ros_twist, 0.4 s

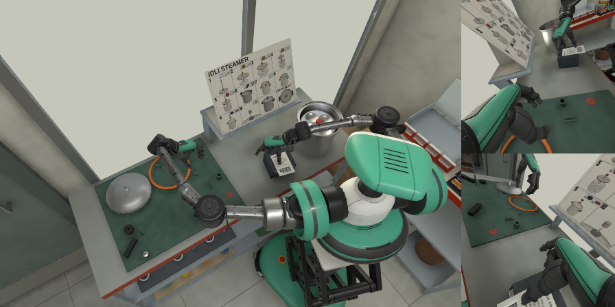R 391 207 119, -20 16 -97, 62 79 0, 67, tips 15 -9 124, 15 102 125, 6 43 74, -10 40 66, -22 39 60. L 419 531 162, -20 -17 -97, -61 79 -1, 46, tips 15 -16 124, 24 -77 125, 6 -77 125, -10 -41 66, -21 -39 59. Base. Camera -258 520 1252, 53 -11 -84, -21 -98 0

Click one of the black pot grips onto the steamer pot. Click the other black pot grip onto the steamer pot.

right_twist: {linear: {x: 0.000, y: 0.000, z: 0.000}, angular: {x: 0.00, y: 0.00, z: 0.00}}
right_gripper: {position: 0.066}
right_thumb: {thumb_x: 0.000, thumb_y: 0.000, thumb_z: 0.000}
right_index: {index_x: 0.000, index_y: 0.000, index_z: 0.000}
right_middle: {middle_x: 0.000, middle_y: 0.000, middle_z: 0.000}
right_ring: {ring_x: 0.000, ring_y: 0.000, ring_z: 0.000}
right_little: {little_x: 0.000, little_y: 0.000, little_z: 0.000}
left_twist: {linear: {x: -0.002, y: 0.009, z: -0.077}, angular: {x: 0.00, y: 0.00, z: 0.00}}
left_gripper: {position: 0.046}
left_thumb: {thumb_x: 0.000, thumb_y: 0.000, thumb_z: 0.000}
left_index: {index_x: 0.000, index_y: 0.000, index_z: 0.000}
left_middle: {middle_x: 0.000, middle_y: 0.000, middle_z: 0.000}
left_ring: {ring_x: 0.000, ring_y: 0.000, ring_z: 0.000}
left_little: {little_x: 0.000, little_y: 0.000, little_z: 0.000}
cmd_vel: {linear: {x: 0.000, y: 0.000}, angular: {z: 0.000}}
